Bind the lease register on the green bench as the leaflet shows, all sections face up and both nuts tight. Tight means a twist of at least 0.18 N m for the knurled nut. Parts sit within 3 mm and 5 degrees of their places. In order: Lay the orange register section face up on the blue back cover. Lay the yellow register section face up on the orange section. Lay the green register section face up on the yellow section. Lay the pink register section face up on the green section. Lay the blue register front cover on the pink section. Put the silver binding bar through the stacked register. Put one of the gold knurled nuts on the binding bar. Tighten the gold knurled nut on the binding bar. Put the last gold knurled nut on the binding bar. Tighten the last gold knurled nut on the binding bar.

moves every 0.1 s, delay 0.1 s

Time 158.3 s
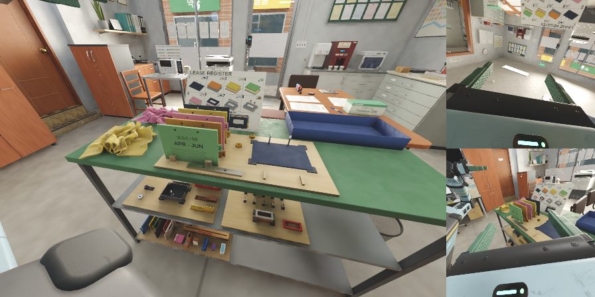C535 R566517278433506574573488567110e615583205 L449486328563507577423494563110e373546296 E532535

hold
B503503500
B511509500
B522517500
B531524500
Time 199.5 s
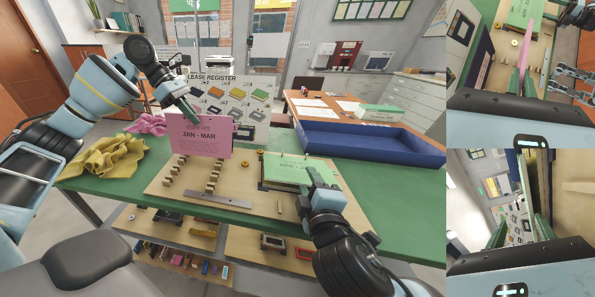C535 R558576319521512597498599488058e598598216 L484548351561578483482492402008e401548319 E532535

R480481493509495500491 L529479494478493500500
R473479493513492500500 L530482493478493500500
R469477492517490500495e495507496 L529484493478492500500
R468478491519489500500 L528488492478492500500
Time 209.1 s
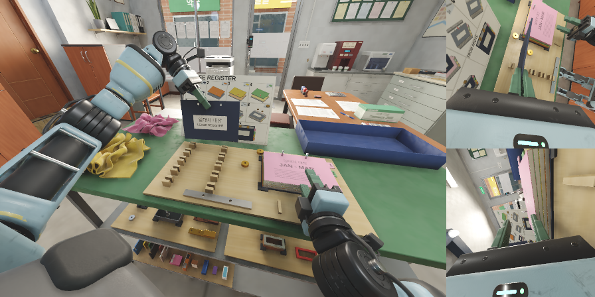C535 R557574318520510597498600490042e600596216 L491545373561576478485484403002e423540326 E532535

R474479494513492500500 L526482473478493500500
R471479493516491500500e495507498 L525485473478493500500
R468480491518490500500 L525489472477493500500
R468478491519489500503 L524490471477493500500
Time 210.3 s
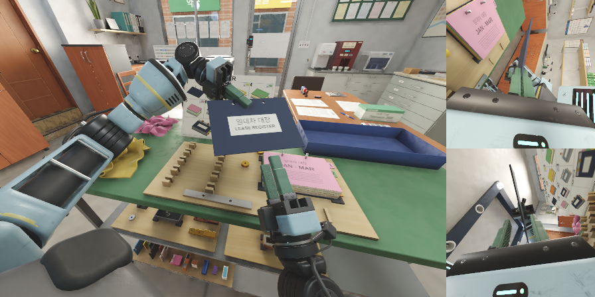C535 R524551308485451586491587549041e588607215 L518533338572540444509414450002e426550326 E532535

L500500500500500500500
hold
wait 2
R501500501
hold
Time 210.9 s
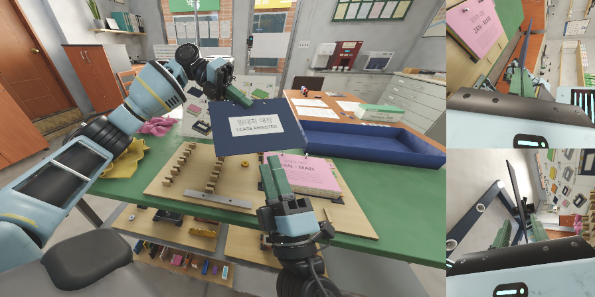C535 R524550308485450585491587549041e588607216 L519533338573539444509413451002e426550326 E532535

hold
hold
R500498505
R499495511500499500500
R498491518
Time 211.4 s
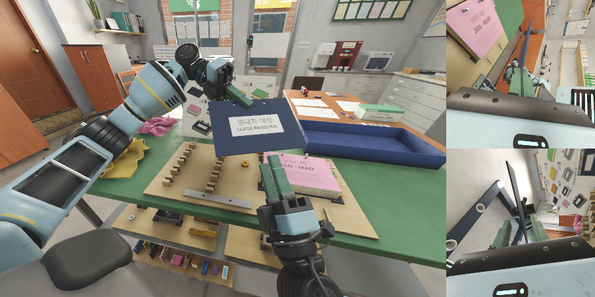C535 R524550309485450585491587549041e588607216 L519533338573539444509413451002e426550326 E532535

R497489522499499501500e498487520
R497490520
R498493514499499500460
R499496507
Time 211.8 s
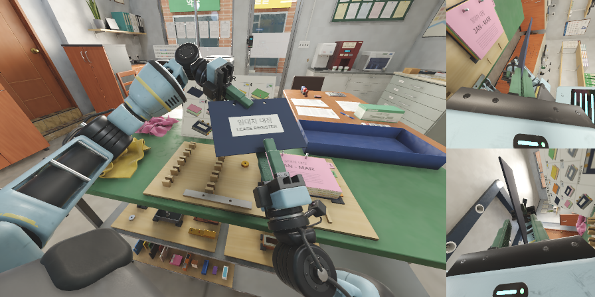C535 R523546317484450585490587549041e586603223 L519533338573539444509413451002e426550326 E532535

R500499502500500500500
hold
L500499500
R500501500
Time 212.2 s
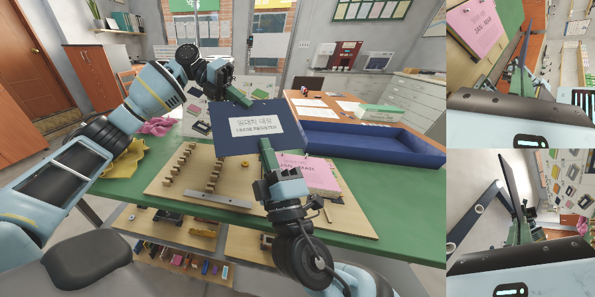C535 R523545319484450585489587549003e586602225 L519534338573540444509414451002e426550326 E532535

L500499500499500500528
hold
hold
hold
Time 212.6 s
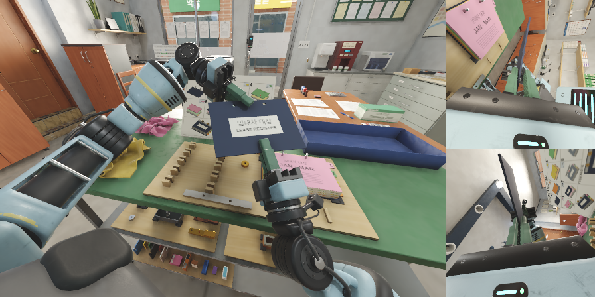C535 R523545319484451585489587548002e586602225 L519533338573540444509413451021e426550326 E532535

L499500500500500500506
L494497504
R501500500 L487493510
R503502501499501500500 L478489517501500499500
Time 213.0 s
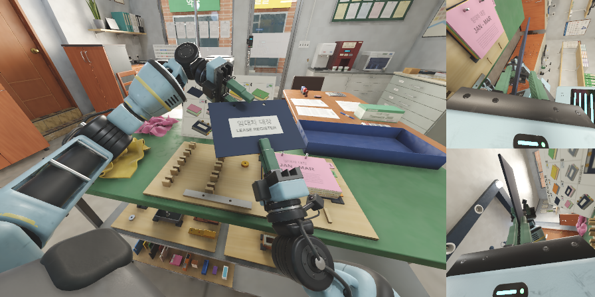C535 R523545319484451586489587548002e586601225 L518533339573540444509413451036e425550326 E532535

R508505502496502500500 L470487520503501500500
R517510504491505500500 L465490518507502500500
R526515506487508500500 L464497512512504500500
R532519508484510499500 L465505505517506500500e479493495
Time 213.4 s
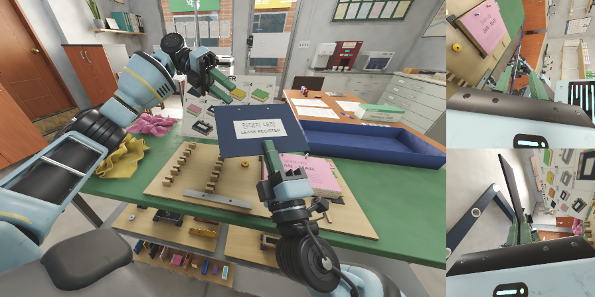C535 R527547320487457589491590542002e589600224 L506528346572542445508416447036e423546326 E532535

R536521508482511499500 L466511500521507500500
R539522508481512500500 L466513498523508500500
R539522508481512500500 L466513498524508500500
R538523508481511500500e514482501 L466513498524508500500
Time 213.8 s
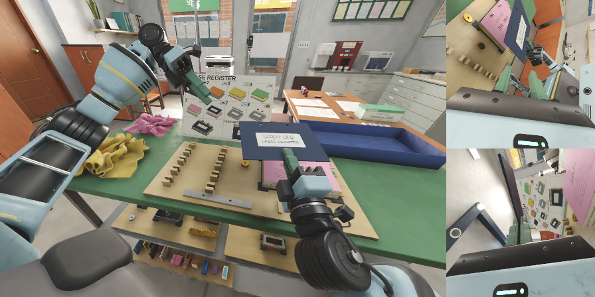C535 R540555323500478598496597522002e597594223 L492531347568555451502432427036e413545324 E532535

R535522506482511500500 L466514498524508501500
R528522504486509499500 L466513498524508501500
R520521503490506500500 L467512499523508500500
R511516502495503500500 L469511499522507500500
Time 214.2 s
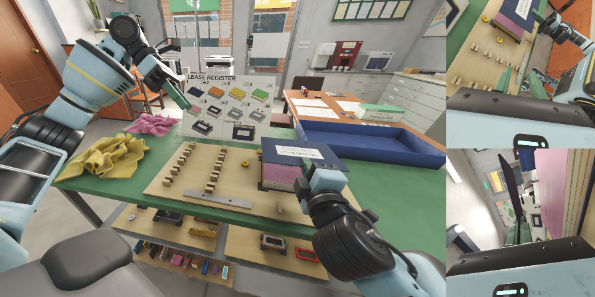C535 R557566326517507598498600493002e601588223 L476538347563572469491467406036e400546318 E532535

R504511501498501500500 L471510499520507500500
R500506500 L478507499515505500500
L486505500510503501500
R500501500 L493503500505502501500
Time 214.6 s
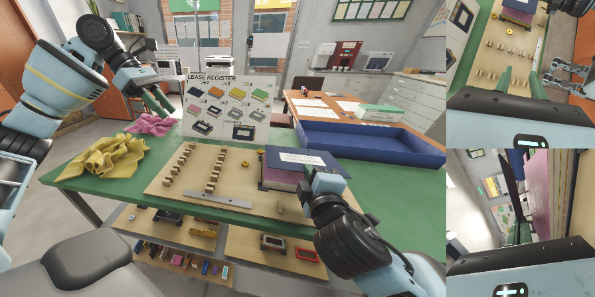C535 R560571326520512597498599488002e602589222 L463542347561578485481496402036e387547310 E532535

hold
hold
hold
hold
R500502501501501500500
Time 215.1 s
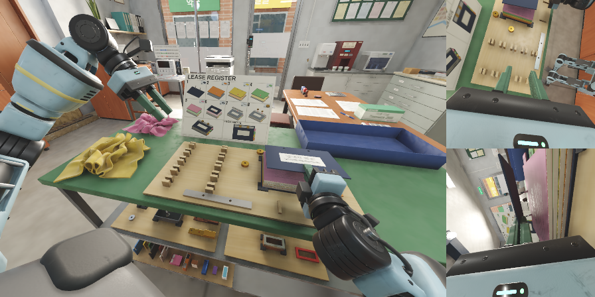C535 R560572326520512597498599488002e602589222 L462542347560579487480500402036e386546309 E532535

R500504501
R500505500
R500505500
R500506500
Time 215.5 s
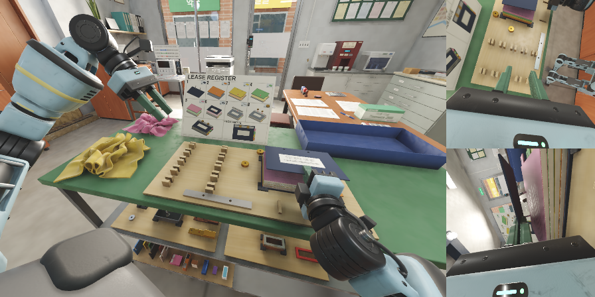C535 R560573327521512597497599489002e601590221 L462542347560579487480500402036e386546309 E532535

R499505500
R500505500
R500505500
R500505500
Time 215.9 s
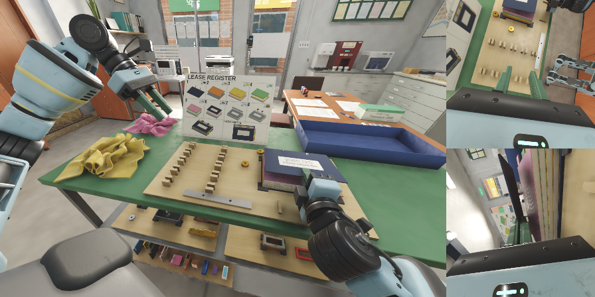C535 R560576327521512597497599489002e601592221 L462542347560579487480500402036e386546309 E532535

R500504500
hold
hold
R500500500500500500518
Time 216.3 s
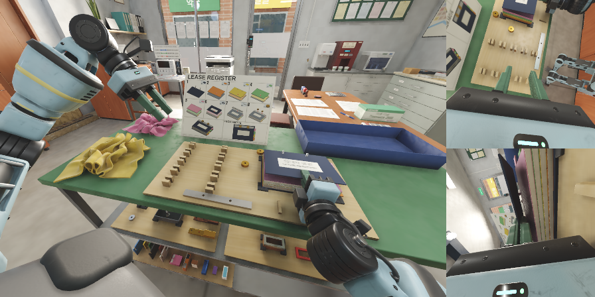C535 R560577327521512597497599489002e600592220 L462542347560579487480500402036e386546309 E532535

hold
hold
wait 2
R500499498
R499499494
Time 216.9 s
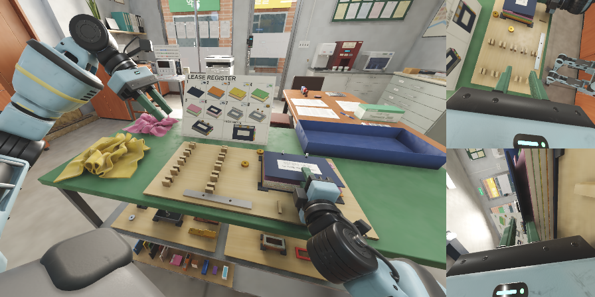C535 R560577327521512597497599489021e600592220 L462542347560579487480500402036e386546309 E532535

R498500489
R497500485e504501494
R495496484e504499496
R494492486e502499498
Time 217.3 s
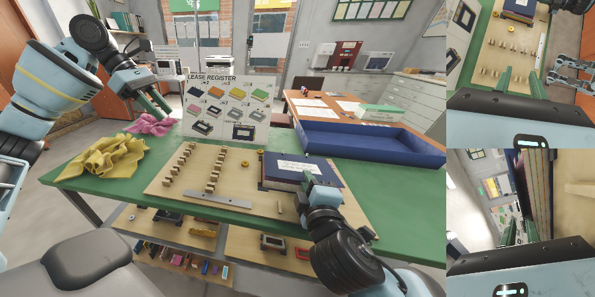C535 R559577322521512597497599489021e601593218 L462542347560579487480500402036e386546309 E532535

R494484490e500495504
R495476494e500490510
R496469498e500486514
R497467500e500484515
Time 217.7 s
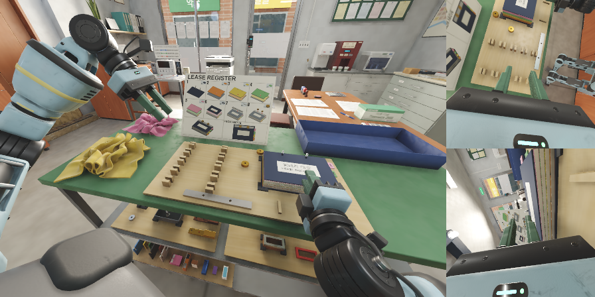C535 R557570318521511597498599489020e602591219 L462542347560579487480500402036e386546309 E532535

R499471500e501485513
R500479500e501488509
R500489500
R500495500
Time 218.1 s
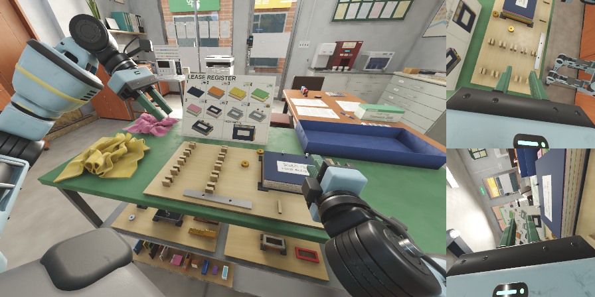C535 R556558318521512597497599489020e602585225 L462542347560579487480500402036e386546309 E532535

hold
hold
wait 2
B501501502
B502502504
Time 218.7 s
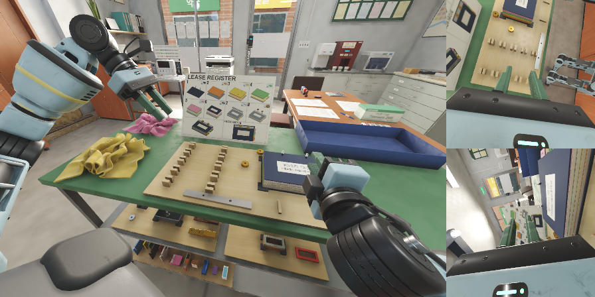C535 R556557318521512597497599489020e602584225 L462543347560579487480500402036e386547309 E532535

L500500500 B503503505
B503503506
B504504508
B504504509
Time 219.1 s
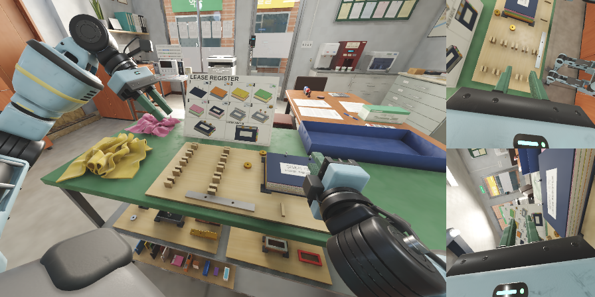C535 R556557318521512597497599489020e602584226 L462543346560579487480500402036e385546309 E532535

B505505510
B506506512
B506506513
B507506513
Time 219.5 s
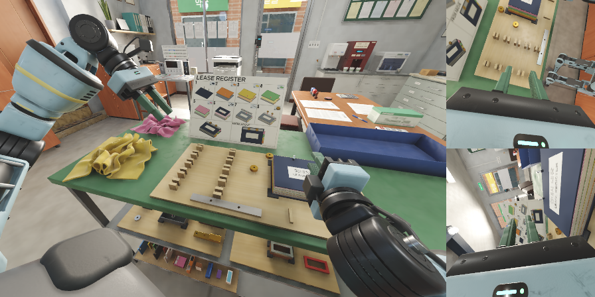C535 R556557318521512597497599489020e602584226 L462542346560579487480500402036e385547309 E532535

B507507514
B507508515
B507508515
B508507515
